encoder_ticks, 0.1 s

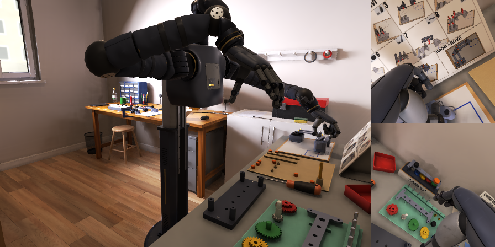R joints 106 89 -86 124 -100 77 -144, 447 -376 315, 0 0 -100, 100 0 0, 96, tips 15 -12 123, 21 106 124, 4 106 125, -13 107 122, -28 104 102. L joints 55 59 -70 106 43 -52 57, 568 249 83, 4 -15 -99, -100 2 -4, 15, tips 17 -25 106, 17 -68 108, 6 -44 74, -10 -40 65, -21 -39 57. Torso joints 727. Base. Camera 646 -942 388, -57 79 -22, 81 59 0
3255,3058,1075,3460,913,2921,415,96,15,-12,123,21,106,124,4,106,125,-13,107,122,-28,104,102,2673,2722,1248,3258,2543,1454,2701,15,17,-25,106,17,-68,108,6,-44,74,-10,-40,65,-21,-39,57,727,0,0,2048

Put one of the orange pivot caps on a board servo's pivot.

3254,3059,1073,3461,912,2919,415,96,15,-12,123,21,106,124,4,106,125,-13,107,122,-28,104,102,2676,2635,1227,3292,2448,1354,2797,15,17,-26,106,17,-69,109,6,-44,74,-10,-40,66,-22,-39,58,728,0,0,2048
